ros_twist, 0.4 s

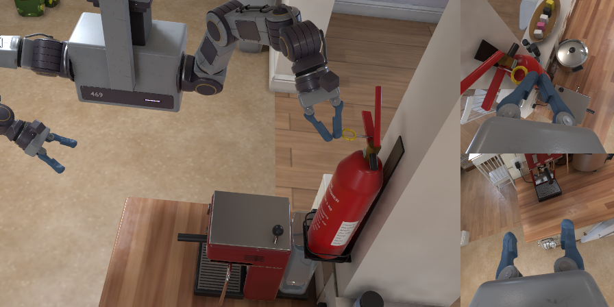R 304 -111 1257, 6 84 -54, 100 -7 -1, 72. L 450 485 1585, 58 45 -68, 18 -89 -43, 0. Base. Camera 1073 289 2200, -66 1 -75, -7 99 8

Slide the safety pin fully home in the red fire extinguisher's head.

right_twist: {linear: {x: 0.000, y: 0.000, z: 0.000}, angular: {x: 0.00, y: 0.00, z: 0.00}}
right_gripper: {position: 0.072}
left_twist: {linear: {x: -0.001, y: 0.022, z: -0.001}, angular: {x: 0.00, y: 0.00, z: 0.00}}
left_gripper: {position: 0.001}
cmd_vel: {linear: {x: 0.000, y: 0.000}, angular: {z: 0.000}}
